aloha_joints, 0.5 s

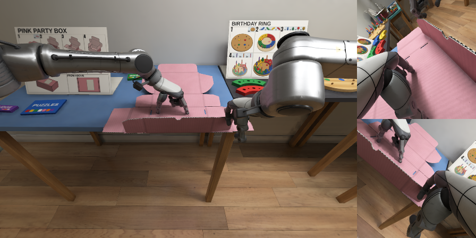R joints 90 76 -70 134 -107 76 -106, 471 -171 861, -1 0 -100, 99 15 -1, 24, tips 15 23 122, 17 79 123, 7 47 80, -11 43 71. L joints 93 50 -84 102 116 -46 -26, 623 22 815, 0 0 -100, -4 100 0, 71, tips 9 9 132, 16 -110 135, 7 -47 81, -11 -43 72. Torso joints 499. Base. Head 0 41. Camera 137 -1 1205, 75 0 -66, 0 -100 0
[1.624, 0.880, -1.465, 1.781, 2.019, -0.805, -0.453, 0.69, 0.009, 0.009, 0.132, 0.016, -0.110, 0.135, 0.007, -0.047, 0.081, -0.011, -0.043, 0.072, 1.563, 1.323, -1.214, 2.338, -1.875, 1.324, -1.849, 0.23, 0.015, 0.023, 0.122, 0.017, 0.079, 0.123, 0.007, 0.047, 0.080, -0.011, 0.043, 0.071, 0.499, 0.000, 0.000, 0.000, -0.001, 0.720]

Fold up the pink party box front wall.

[1.618, 0.874, -1.474, 1.776, 2.015, -0.808, -0.454, 0.54, 0.010, 0.006, 0.133, 0.017, -0.098, 0.138, 0.007, -0.047, 0.081, -0.011, -0.043, 0.072, 1.557, 1.239, -1.225, 2.198, -1.895, 1.312, -1.912, 0.23, 0.015, 0.023, 0.122, 0.017, 0.079, 0.124, 0.007, 0.047, 0.080, -0.010, 0.043, 0.071, 0.498, 0.000, 0.000, 0.000, -0.001, 0.721]
